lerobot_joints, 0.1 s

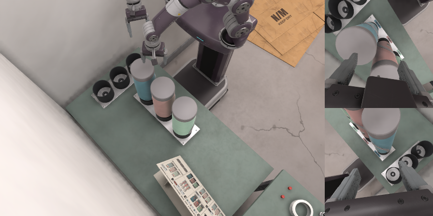R joints 20 -6 33 130 -118 -31 -133, 327 -176 450, 25 40 -88, 84 -54 0, 84. L joints -30 12 30 94 0 44 -110, 390 -3 459, 1 0 -100, -64 77 -1, 91. Torso joints 802. Base. Camera 796 519 1574, -22 -27 -94, -71 70 -4
{"right_j1.pos": 19.6, "right_j2.pos": -6.1, "right_j3.pos": 32.9, "right_j4.pos": 130.5, "right_j5.pos": -117.9, "right_j6.pos": -31.2, "right_j7.pos": -133.4, "right_grip.pos": 89, "left_j1.pos": -30.1, "left_j2.pos": 11.9, "left_j3.pos": 29.6, "left_j4.pos": 93.6, "left_j5.pos": 0.1, "left_j6.pos": 44.4, "left_j7.pos": -110.2, "left_grip.pos": 97, "t1.pos": 802.5, "forward.pos": 0.0, "left.pos": 0.0, "turn_left.pos": 0.0}

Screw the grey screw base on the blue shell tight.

{"right_j1.pos": 19.6, "right_j2.pos": -6.2, "right_j3.pos": 33.1, "right_j4.pos": 130.5, "right_j5.pos": -117.6, "right_j6.pos": -31.0, "right_j7.pos": -133.6, "right_grip.pos": 89, "left_j1.pos": -29.3, "left_j2.pos": 5.6, "left_j3.pos": 31.7, "left_j4.pos": 100.7, "left_j5.pos": -0.4, "left_j6.pos": 42.1, "left_j7.pos": -103.6, "left_grip.pos": 97, "t1.pos": 802.5, "forward.pos": 0.1, "left.pos": 0.0, "turn_left.pos": 0.0}
